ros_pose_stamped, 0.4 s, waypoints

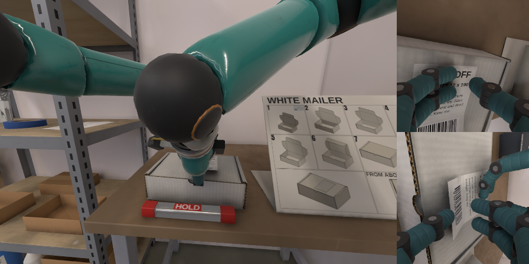R 486 -105 102, 73 -29 -61, 57 -22 79, 18, tips 0 -18 146, 12 17 147, -12 17 147. L 574 -149 93, -10 -49 -87, -17 -85 50, 13, tips 0 15 145, 12 -14 147, -12 -14 146. Base. Head -14 12. Camera 196 -23 243, 95 -24 -21, -24 -97 0
right_pose: {position: {x: 0.4857, y: -0.1048, z: 0.1016}, orientation: {x: 0.742, y: 0.506, z: 0.246, w: 0.365}}
right_gripper: {position: 0.0175}
right_thumb: {thumb_x: 0.0000, thumb_y: -0.0177, thumb_z: 0.1458}
right_index: {index_x: 0.0115, index_y: 0.0169, index_z: 0.1467}
right_middle: {middle_x: -0.0115, middle_y: 0.0170, middle_z: 0.1469}
left_pose: {position: {x: 0.5743, y: -0.1495, z: 0.0934}, orientation: {x: 0.962, y: -0.096, z: -0.024, w: 0.256}}
left_gripper: {position: 0.0126}
left_thumb: {thumb_x: 0.0000, thumb_y: 0.0154, thumb_z: 0.1453}
left_index: {index_x: 0.0115, index_y: -0.0143, index_z: 0.1469}
left_middle: {middle_x: -0.0115, middle_y: -0.0143, middle_z: 0.1463}
base: {forward: 0.0000, left: 0.0000, turn_left: 0.000}
head: {pan: -0.247, tilt: 0.212}

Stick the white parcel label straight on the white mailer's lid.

right_pose: {position: {x: 0.4445, y: -0.1117, z: 0.1217}, orientation: {x: 0.762, y: 0.515, z: 0.221, w: 0.325}}
right_gripper: {position: 0.0173}
right_thumb: {thumb_x: 0.0000, thumb_y: -0.0176, thumb_z: 0.1458}
right_index: {index_x: 0.0115, index_y: 0.0172, index_z: 0.1469}
right_middle: {middle_x: -0.0115, middle_y: 0.0173, middle_z: 0.1468}
left_pose: {position: {x: 0.5635, y: -0.1460, z: 0.0891}, orientation: {x: 0.960, y: -0.111, z: -0.032, w: 0.255}}
left_gripper: {position: 0.0141}
left_thumb: {thumb_x: 0.0000, thumb_y: 0.0155, thumb_z: 0.1453}
left_index: {index_x: 0.0115, index_y: -0.0150, index_z: 0.1467}
left_middle: {middle_x: -0.0115, middle_y: -0.0144, middle_z: 0.1462}
base: {forward: 0.0005, left: -0.0002, turn_left: 0.000}
head: {pan: -0.247, tilt: 0.215}
